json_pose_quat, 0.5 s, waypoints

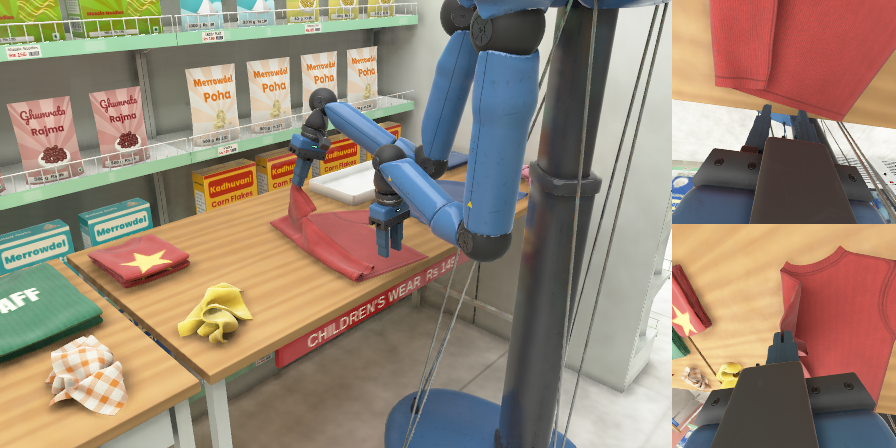R 491 -281 957, 32 12 -94, -73 -59 -33, 2. L 244 -59 862, -3 -4 -100, -68 -73 5, 36. Base. Camera 295 1164 1454, 6 -92 -40, -100 -6 -1
{"right": {"position": [0.491, -0.281, 0.957], "rotation": [0.127, -0.885, 0.432, -0.119], "gripper": 0.002}, "left": {"position": [0.244, -0.059, 0.862], "rotation": [0.022, 0.931, -0.363, -0.007], "gripper": 0.036}, "base": [0.000, 0.000, 0.000]}

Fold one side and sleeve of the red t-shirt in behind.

{"right": {"position": [0.540, -0.244, 0.964], "rotation": [0.063, -0.887, 0.443, -0.115], "gripper": 0.003}}
